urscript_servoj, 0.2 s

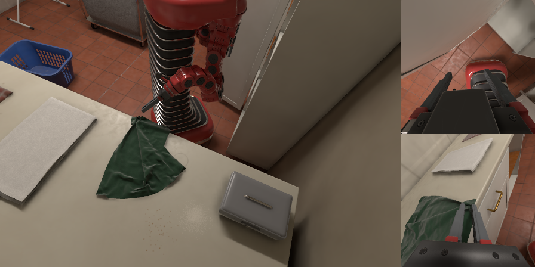R joints 134 11 -12 35 -59 -34 -149, -372 -411 962, -84 -7 -54, 26 82 -51, 16. L joints -6 4 -34 36 -88 -38 -50, 407 169 697, 0 0 -100, 0 -100 0, 80. Torso joints 567. Camera -451 -1032 1750, 29 45 -84, 92 -38 12
servoj([2.3322, 0.1896, -0.2135, 0.6056, -1.0291, -0.5946, -2.6044]) # right
rq_move(205) # right
servoj([-0.0972, 0.0764, -0.6002, 0.6252, -1.5407, -0.6674, -0.8693]) # left
rq_move(0) # left
set_torso([0.567])

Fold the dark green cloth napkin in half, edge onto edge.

servoj([2.3132, 0.1871, -0.1533, 0.6049, -0.9647, -0.6149, -2.7778]) # right
